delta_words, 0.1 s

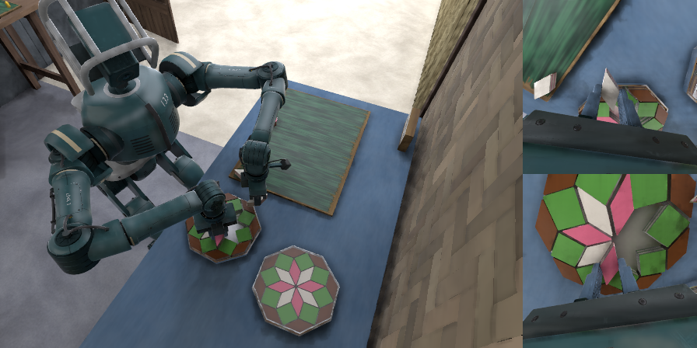R -128 857 418, 0 100 0, 96 0 29, 28. L -15 824 527, 0 100 0, 7 0 -100, 28. Base. Camera 902, 0 80 60, 100 0 0

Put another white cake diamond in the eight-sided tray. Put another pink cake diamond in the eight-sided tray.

R down 4 near 1 close 6 L right 0 close 6 B500500500
